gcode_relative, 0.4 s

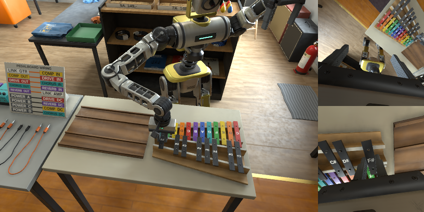R 417 -340 84, 0 0 -100, -46 -89 -1, 21. L 385 122 537, 0 0 -100, 0 -100 0, 110. Base. Camera 944 -542 852, -67 24 -70, 34 94 0

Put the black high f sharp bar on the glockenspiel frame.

T1 G91 G1 X-0.8 Y1.3 Z-10.3 A0.0 B0.0 C0.0 S0.3
